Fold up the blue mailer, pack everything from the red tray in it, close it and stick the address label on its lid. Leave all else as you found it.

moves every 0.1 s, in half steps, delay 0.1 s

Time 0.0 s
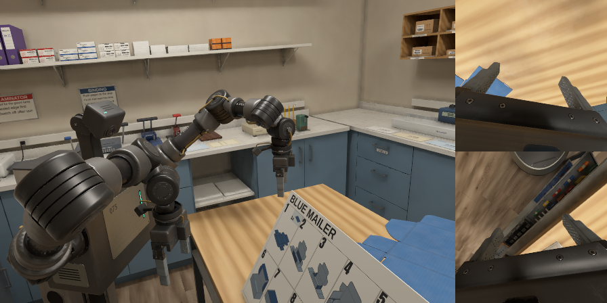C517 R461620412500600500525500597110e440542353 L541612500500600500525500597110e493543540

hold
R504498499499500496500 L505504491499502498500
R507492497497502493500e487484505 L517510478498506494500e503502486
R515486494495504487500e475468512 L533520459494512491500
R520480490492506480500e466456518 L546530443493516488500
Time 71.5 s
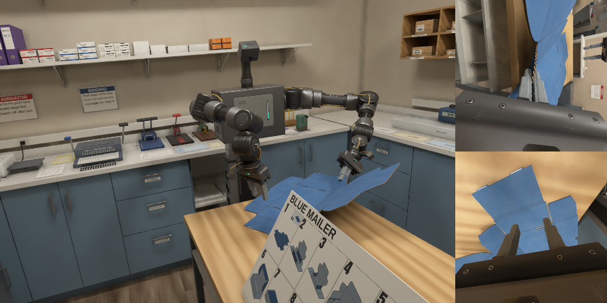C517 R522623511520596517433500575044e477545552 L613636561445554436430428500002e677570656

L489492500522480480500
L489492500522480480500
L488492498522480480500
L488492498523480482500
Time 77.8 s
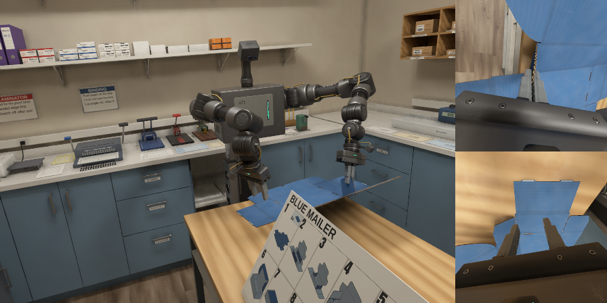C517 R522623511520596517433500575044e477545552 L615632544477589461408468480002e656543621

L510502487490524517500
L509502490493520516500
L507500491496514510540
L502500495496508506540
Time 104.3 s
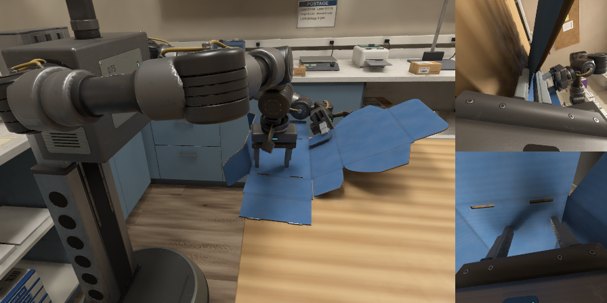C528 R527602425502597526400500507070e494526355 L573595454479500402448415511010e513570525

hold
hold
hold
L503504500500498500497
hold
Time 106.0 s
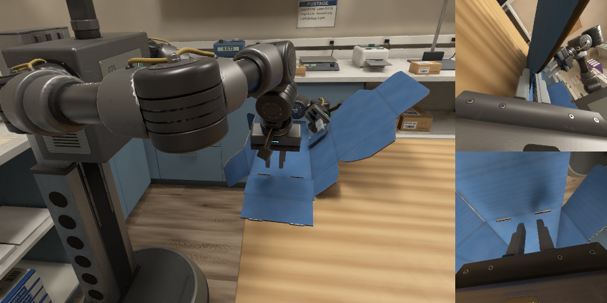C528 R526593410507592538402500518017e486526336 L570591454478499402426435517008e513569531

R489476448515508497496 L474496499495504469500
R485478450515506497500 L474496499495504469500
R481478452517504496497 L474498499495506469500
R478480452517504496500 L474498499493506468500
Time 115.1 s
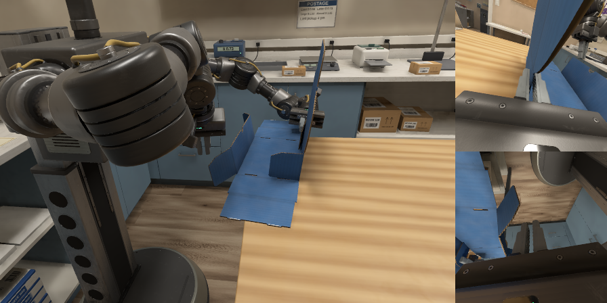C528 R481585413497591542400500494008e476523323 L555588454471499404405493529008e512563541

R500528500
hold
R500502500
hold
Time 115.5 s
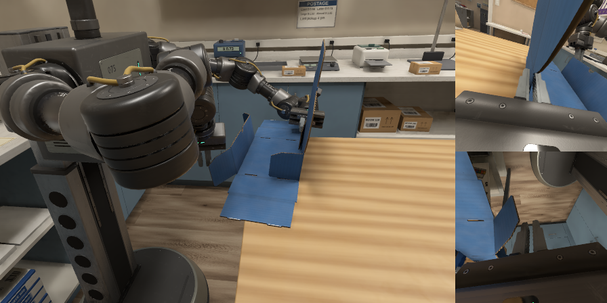C528 R481592414497590543400500494008e477528323 L555588454471499404405493529008e512563542

hold
R508506499
R515510497500500500503
R523508486500506500500
R528500471500514500506
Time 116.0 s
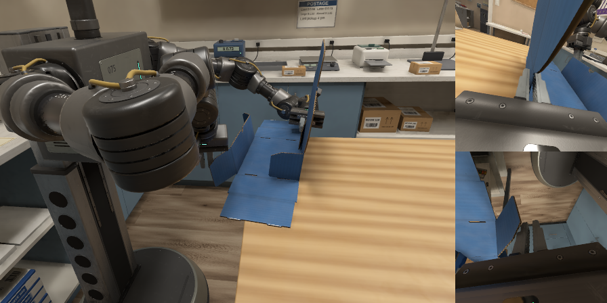C528 R483593413497590543400500494011e477530323 L555588454471499404405493529008e512563541

R531494461500520500500
R531492458500522500521
R537490466498524499500
R547490477498528499530
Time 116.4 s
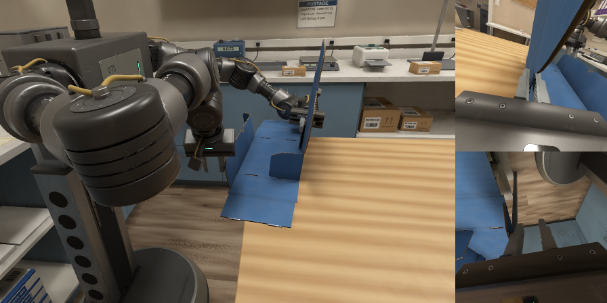C528 R489592406503590543400500507034e472530318 L555588454471499404405493529008e512563542

R548492497500528500500
R548496512500526500525
R542496528500518500500
R535496539500512500509
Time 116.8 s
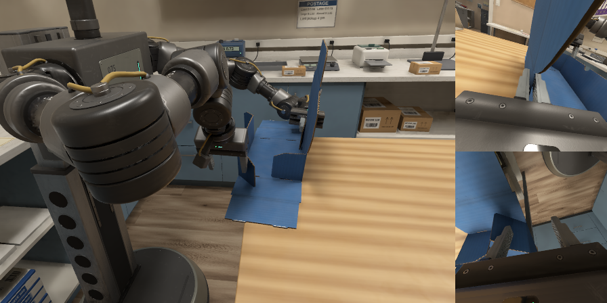C528 R498591406510591541403500524074e472529318 L555588454471499404405493529008e512563542

R530498545
R525498548500502500492
R522500548e531490543
R521500550500500497470
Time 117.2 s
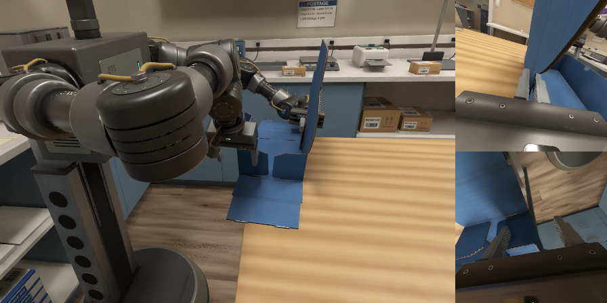C528 R503591414511591541404499528074e479529326 L555588454471499404405493529008e512563542

R520502547
R519502545500500500469
R513504543
R507504538500500500479
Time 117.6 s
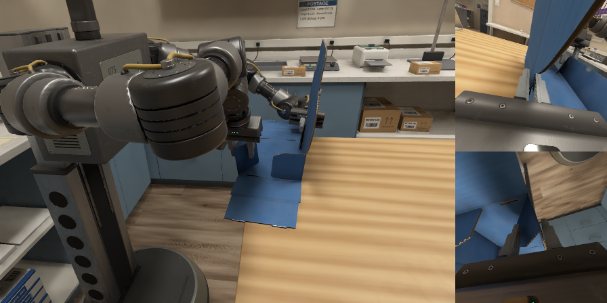C528 R507591423511591540404500528030e485527335 L555588454471499404405493529008e512563542

R501502530
R496500520
hold
hold
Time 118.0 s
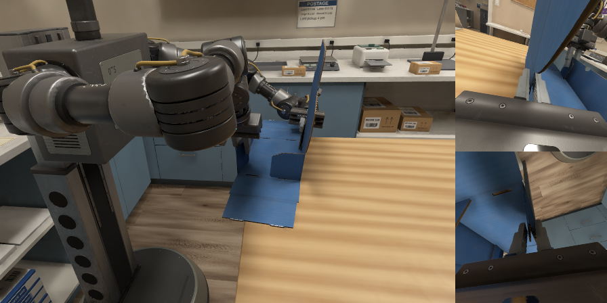C528 R507591429512591540404500528016e488527341 L555588454471499404405493529008e512563542

hold
R502500494500500500512
R503498487500500500536
R503498476
R498496466502500501540
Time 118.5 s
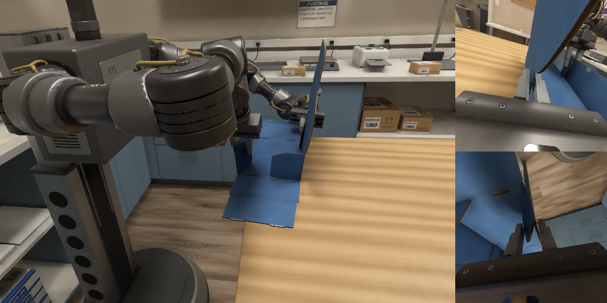C528 R507591428512591540404500528035e488527340 L555588454471499404405493529008e512563542

R491498455
R482498447500500500514
R476498439
R476498436500500500492
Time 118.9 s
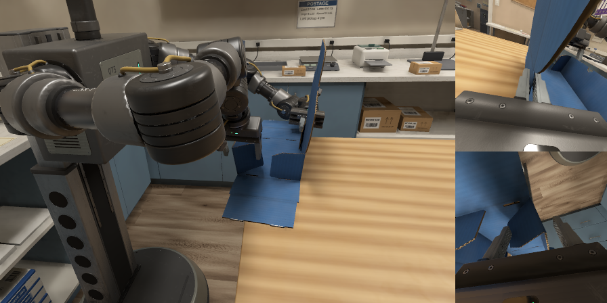C528 R506591420512591541404500528077e483528333 L555588454471499404405493529008e512563542

R483498443
R490498454500498500494
R495498469500494494500
R498500477501488490494
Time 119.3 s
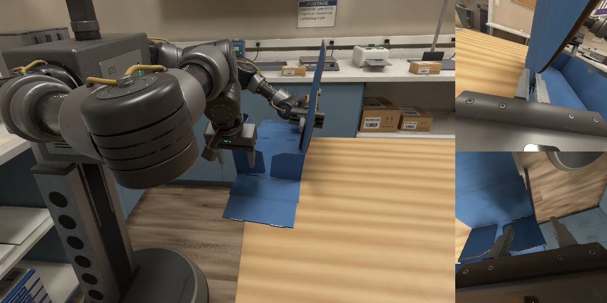C528 R502590409512590541404500528068e476529323 L555588454471499404405493529008e512563542

R500500476502480483500e471504469
R499500467501474477494
R496502462502470473500
R496502462502470473494
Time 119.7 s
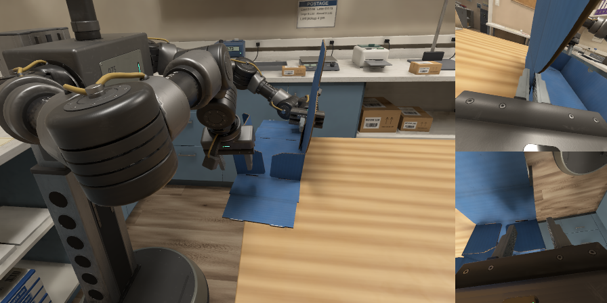C528 R502590404516589543402510516056e470529316 L555588454471499404405493529008e512563542

R499502462502470473500
R500502463502470473494
R497502463504472474500
R496502465504472474494
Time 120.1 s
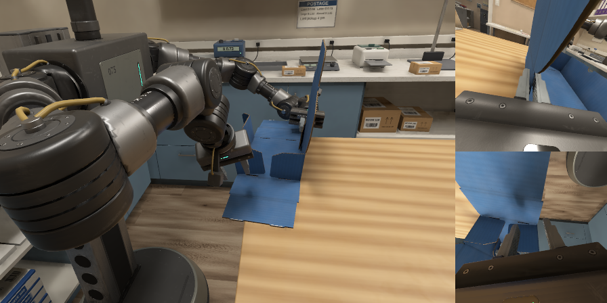C528 R501590396523584549404528496044e460534307 L555588454471499404405493529008e512563542

R495502464502470473500
R495502464502470473495
R495502464502470473500
R497504463502470473494
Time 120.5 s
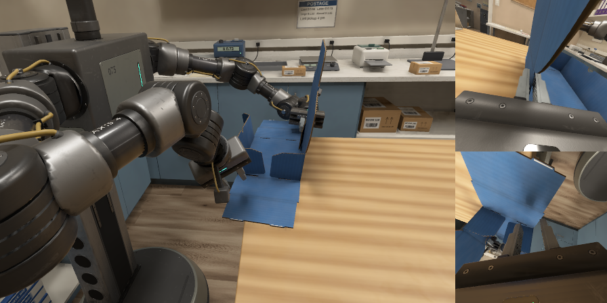C528 R500591389527579555413545479033e448538300 L555588454471499404405493529008e512563542

R497508463502470473500
R497510463504470474494
R496510465502470473500
R496510465502470473494
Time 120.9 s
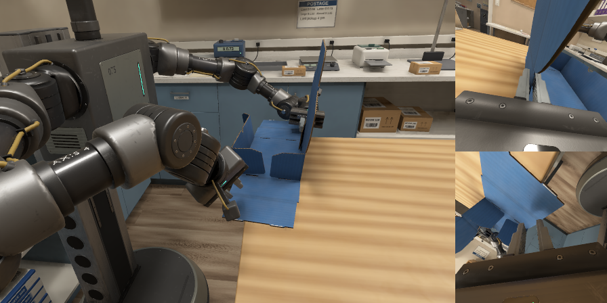C528 R500592382529573563428560464021e436542294 L555588454471499404405493529008e512563542

R496510465502470473500
R495510464504470474495
R493510465502470473500
R493510465502470473497
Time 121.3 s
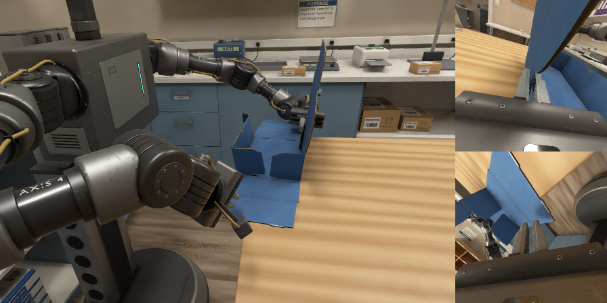C528 R499594375528566570449572452009e427544292 L555588454471499404405493529008e512563542

R495510464504470471500
R495510464504472474495e477496496
R495508469503476479500
R496504478502482483500
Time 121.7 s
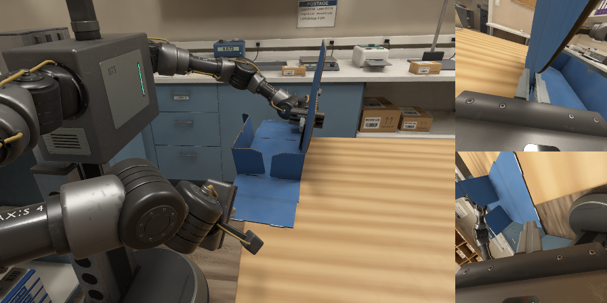C528 R498596368525560576473580446000e422545291 L555588454471499404405493529008e512563542

R496502489501490490500
R500502494500496497500
hold
R500500500
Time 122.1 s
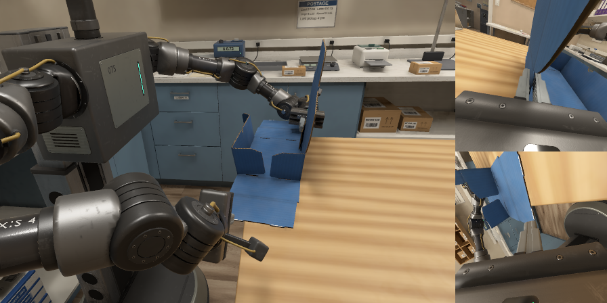C528 R497596365523557579484582445000e421544290 L555588454471499404405493529008e512563542

hold
R502506501
R503516503500498500500
R505530510500496500500
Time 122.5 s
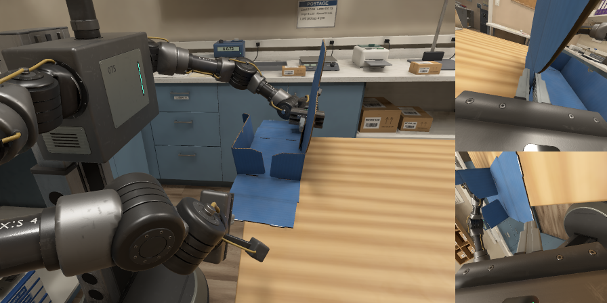C528 R497597365523557579484582445000e421544290 L555588454471499404405493529008e512563542

R505542515500494500500
R507546525
R510542535
R511534539
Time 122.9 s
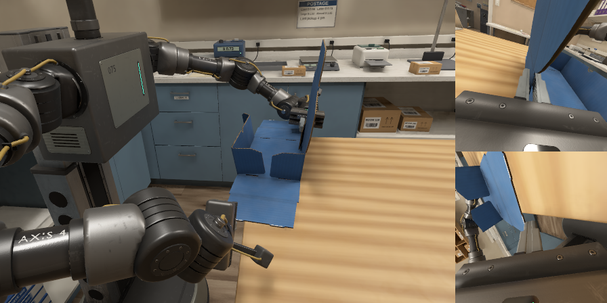C528 R498605369520557579486582444000e425548292 L555588454471499404405493529008e512563542

R508524533
R506508524
R504488514
R505466510
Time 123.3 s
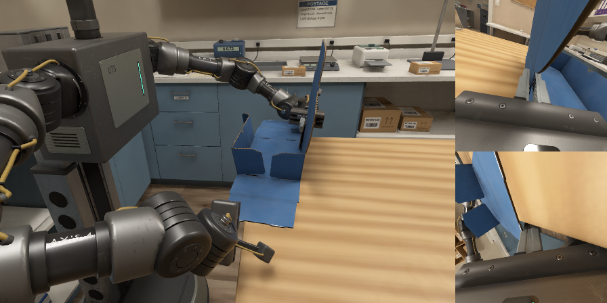C528 R500609375520557579486582444000e430551293 L555588454471499404405493529008e512563542

R505448510
R505438512
R505434515
R507436519
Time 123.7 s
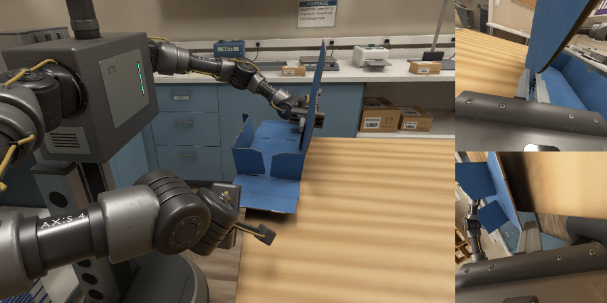C528 R500599376520557579486582444000e430548293 L555588454471499404405493529008e512563542

R509438523
R510440528e520476504
R511442530
R511446536
